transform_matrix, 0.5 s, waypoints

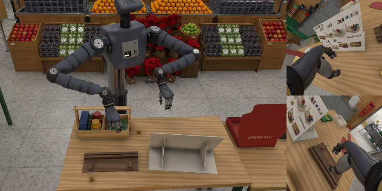R 460 -298 225, 0 0 -100, 100 -2 0, 48, tips 15 15 124, 24 78 126, 7 78 125, -10 41 66, -21 39 59. L 450 67 247, 0 0 -100, -100 0 0, 48, tips 15 -15 124, 24 -78 125, 6 -78 125, -10 -41 66, -21 -39 59. Base. Camera 1502 -798 1231, -69 46 -56, 54 84 2
right matrix: 0.025 1.000 0.000 0.460 1.000 -0.025 -0.002 -0.298 -0.002 0.001 -1.000 0.225; gripper: 0.048; thumb: 0.015 0.015 0.124; index: 0.024 0.078 0.126; middle: 0.007 0.078 0.125; ring: -0.010 0.041 0.066; little: -0.021 0.039 0.059
left matrix: 0.001 -1.000 0.001 0.450 -1.000 -0.001 0.002 0.067 -0.002 -0.001 -1.000 0.247; gripper: 0.048; thumb: 0.015 -0.015 0.124; index: 0.024 -0.078 0.125; middle: 0.006 -0.078 0.125; ring: -0.010 -0.041 0.066; little: -0.021 -0.039 0.059
base: 0.000 0.000 0.000

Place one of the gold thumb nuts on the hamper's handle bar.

right matrix: 0.199 0.980 0.002 0.523 0.980 -0.199 0.001 -0.440 0.001 0.002 -1.000 0.118; index: 0.024 0.079 0.126; middle: 0.006 0.078 0.125
left matrix: 0.001 -1.000 -0.001 0.450 -1.000 -0.001 0.002 0.067 -0.002 0.001 -1.000 0.246; little: -0.021 -0.040 0.060
